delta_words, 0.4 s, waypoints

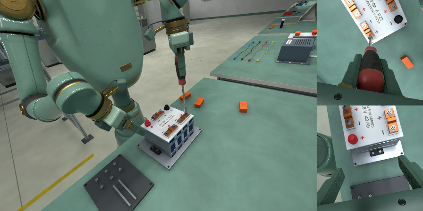R -137 304 346, 34 86 37, 73 0 -68, 94. L 51 189 469, 5 100 -6, -6 6 100, 29. Base. Camera 504, -9 57 82, 99 15 0

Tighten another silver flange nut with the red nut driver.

R right 0 L left 1 away 3 tipnear 2 ccw 46 tipleft 3 close 10
